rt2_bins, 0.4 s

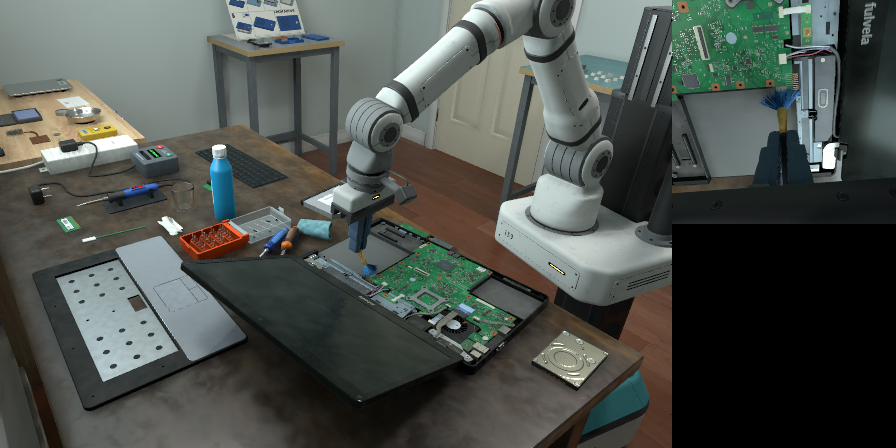R 640 71 67, 3 -9 -100, 93 36 0, 6. Base. Camera 1002 771 546, -36 -79 -49, -91 40 2

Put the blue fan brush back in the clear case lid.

0 126 126 149 128 128 128 255 128 128 128
